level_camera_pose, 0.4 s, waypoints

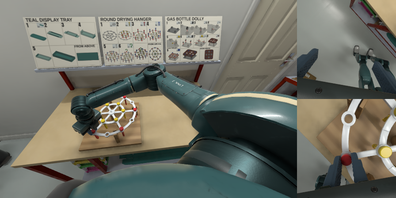R -294 469 278, -20 98 8, 39 0 92, 20. L -545 252 -27, 0 100 0, 79 0 61, 110. Base. Head -37 42. Camera 1414, 0 66 75, 100 0 0
R427617319480598508539500592020 L364563243500600500579500561110 B500500500 E500500

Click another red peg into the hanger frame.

R427620320481598508540500592000
